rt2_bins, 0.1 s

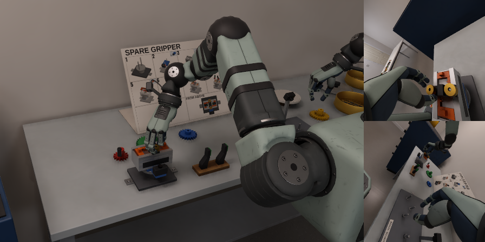R 431 -282 1018, 0 -1 -100, 42 91 -1, 10, tips 12 23 104, 12 56 105, 5 37 62, -8 34 55. L 470 263 946, 0 -1 -100, 64 -77 1, 28, tips 13 -19 105, 20 -60 105, 5 -59 106, -9 -34 55. Base. Camera -292 611 1520, 75 -42 -51, -45 -89 6

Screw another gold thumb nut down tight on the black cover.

0 128 128 128 128 128 128 223 128 128 128 128 128 128 128 128 128 128 128 128 128 128 128 128 128 127 169 128 126 128 128 129 128 128 129 129 128 128 128 128 128 128
